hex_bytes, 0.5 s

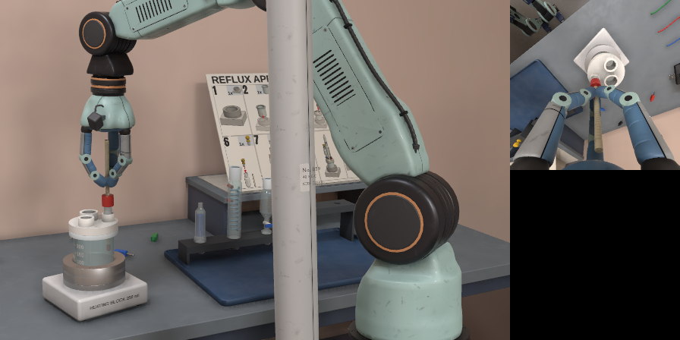R -251 292 1247, -2 100 0, -85 -2 53, 2, tips 0 -6 147, 8 5 147, -9 6 146. Base. Camera 1403, 1 21 98, 100 -3 0

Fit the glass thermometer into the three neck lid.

7FF7FE859800800800FFF800800800800800800800800800800800800
